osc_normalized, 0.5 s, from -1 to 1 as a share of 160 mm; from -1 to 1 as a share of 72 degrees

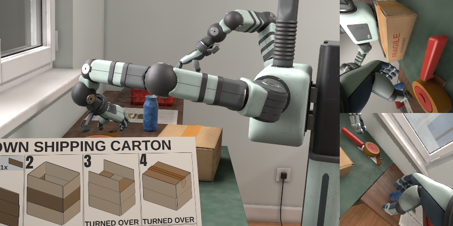R 400 -177 995, 0 0 -100, 98 21 0, 50, tips 12 8 104, 17 70 105, 3 71 106, -11 71 102. L 544 176 879, 39 -62 -68, 85 53 1, 50, tips 12 -8 104, 18 -70 105, 3 -71 105, -10 -71 102. Base. Camera -84 1590 1274, 29 -93 -22, -95 -30 4

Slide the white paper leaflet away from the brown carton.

[0.003, 0.003, 0.074, 0.000, 0.000, 0.000, -0.25, 0.000, 0.000, 0.000, 0.000, 0.000, 0.000, 0.000, 0.000, 0.000, 0.000, 0.000, 0.000, 0.003, 0.001, 0.070, 0.000, 0.000, 0.000, -0.24, 0.000, 0.000, 0.000, 0.000, 0.000, 0.000, 0.000, 0.000, 0.000, 0.000, 0.000, 0.000, 0.000, 0.000, 0.000]
